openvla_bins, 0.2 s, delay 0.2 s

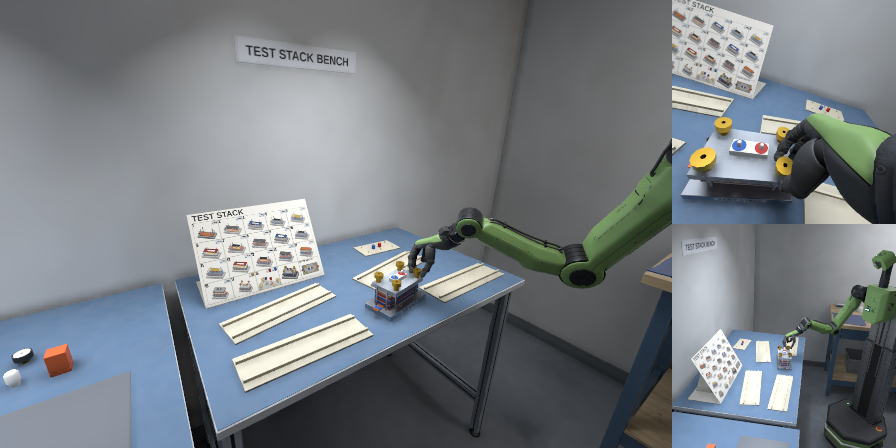R 255 147 959, -27 94 19, -43 -29 85, 18, tips 7 30 123, 26 60 125, 3 66 125, -11 43 55. Base. Camera 559, 1 -95 -32

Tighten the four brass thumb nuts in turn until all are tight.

128 128 128 128 128 128 100 132 122 128 127 135 128 130 131 128 128 127 132 128 128 128
